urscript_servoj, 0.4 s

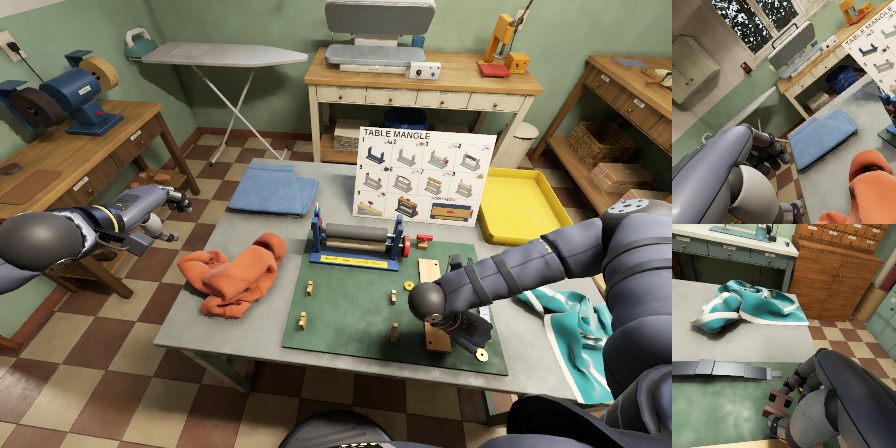R joints 72 50 -127 119 -124 98 45, 308 -362 63, 30 -27 -91, -67 -74 0, 11, tips 15 28 124, 15 65 125, 6 44 64, -10 42 57, -22 41 52. L joints 70 73 -78 126 40 -43 52, 535 235 303, 33 -11 -94, -89 31 -35, 44, tips 15 -17 125, 21 -77 126, 4 -76 125, -12 -77 122, -27 -79 109. Torso joints 800. Base. Camera 127 -14 708, 64 -12 -76, -18 -98 0
servoj([1.2648, 0.8775, -2.2167, 2.0853, -2.1621, 1.7159, 0.7814]) # right
rq_move(226) # right
set_thumb([0.015, 0.028, 0.124]) # right
set_index([0.015, 0.065, 0.125]) # right
set_middle([0.006, 0.044, 0.064]) # right
set_ring([-0.010, 0.042, 0.057]) # right
set_little([-0.022, 0.041, 0.052]) # right
servoj([1.2182, 1.2792, -1.3545, 2.1963, 0.6902, -0.7563, 0.9105]) # left
rq_move(138) # left
set_thumb([0.015, -0.017, 0.125]) # left
set_index([0.021, -0.077, 0.126]) # left
set_middle([0.004, -0.076, 0.125]) # left
set_ring([-0.012, -0.077, 0.122]) # left
set_little([-0.027, -0.079, 0.109]) # left
set_torso([0.800])
set_base([0.000, 0.000, 0.0000])

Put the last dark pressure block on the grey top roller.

servoj([1.4296, 0.8376, -2.1441, 2.0984, -2.0608, 1.8083, 0.6079]) # right
rq_move(255) # right
set_thumb([0.017, 0.048, 0.118]) # right
set_index([0.018, 0.045, 0.118]) # right
set_middle([0.006, 0.045, 0.062]) # right
set_ring([-0.010, 0.043, 0.056]) # right
set_little([-0.021, 0.042, 0.051]) # right
servoj([1.2199, 1.2795, -1.3539, 2.1968, 0.6928, -0.7576, 0.9093]) # left
set_thumb([0.015, -0.018, 0.125]) # left
set_ring([-0.012, -0.078, 0.122]) # left
set_little([-0.027, -0.078, 0.109]) # left
set_base([0.000, 0.000, 0.0003])
